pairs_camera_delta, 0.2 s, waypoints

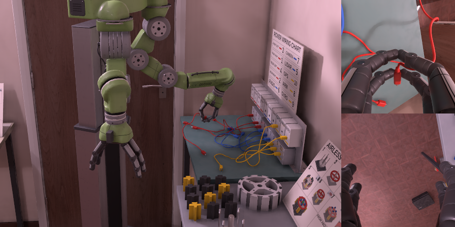R -158 160 1289, -1 93 37, 96 12 -27, 126, tips 18 -74 147, 18 74 147, -18 74 147, -18 -74 147. L 177 27 2248, -39 82 41, -88 -46 8, 0, tips 18 4 145, 18 -5 145, -18 -12 146, -18 10 146. Base. Camera 918, 1 -93 -37

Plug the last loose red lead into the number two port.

R: position x=+0 y=+0 z=+0 rotation rx=-0.2 ry=-0.4 rz=-0.1 | L: position x=-3 y=-15 z=+29 rotation rx=-3.6 ry=+7.9 rz=+2.8 thumb thumb_x=+0 thumb_y=-25 thumb_z=-18 index index_x=+0 index_y=+36 index_z=-28 middle middle_x=+0 middle_y=+41 middle_z=-29 ring ring_x=+0 ring_y=-41 ring_z=-29 | base forward=+0 left=+0 turn_left=+0.0
